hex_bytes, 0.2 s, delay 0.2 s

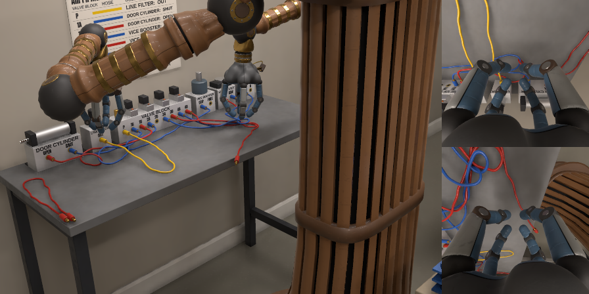R 42 660 1820, -7 100 -7, 5 -6 -100, 34, tips 0 -27 179, 27 0 179, 0 26 179, -26 0 178. L -402 618 1640, -3 100 3, -4 3 -100, 33, tips 0 26 179, 26 0 179, 0 -27 179, -27 0 179. Base. Camera 766, -2 40 92, 100 4 0

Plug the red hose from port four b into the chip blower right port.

7689A98337A88195A3D468008008008008008008008008008008008007FC803802800800800D48800800800800800800800800800800800800800800800
